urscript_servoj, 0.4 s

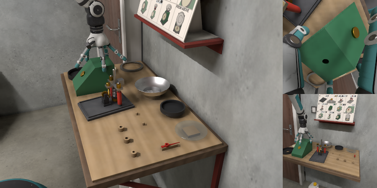R joints 3 51 90 0 38 -81, 646 -28 133, 0 0 -100, 21 98 0, 151, tips 0 -83 146, 113 -37 129, 49 68 147, -49 67 147, -113 -37 129. Torso joints 861. Base. Camera 205 -1087 604, 46 73 -50, 84 -54 -1
servoj([0.0497, 0.8987, 1.5680, 0.0041, 0.6715, -1.4087])
rq_move(11)
set_thumb([0.000, -0.083, 0.146])
set_index([0.113, -0.037, 0.129])
set_middle([0.049, 0.068, 0.147])
set_ring([-0.049, 0.067, 0.147])
set_little([-0.113, -0.037, 0.129])
set_torso([0.861])
set_base([0.000, 0.000, 0.0000])

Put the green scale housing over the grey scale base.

servoj([0.0490, 0.9153, 1.5623, 0.0027, 0.6597, -1.4069])
rq_move(29)
set_thumb([0.000, -0.080, 0.147])
set_index([0.113, -0.036, 0.129])
set_middle([0.046, 0.063, 0.147])
set_ring([-0.044, 0.062, 0.147])
set_base([0.000, 0.000, 0.0002])
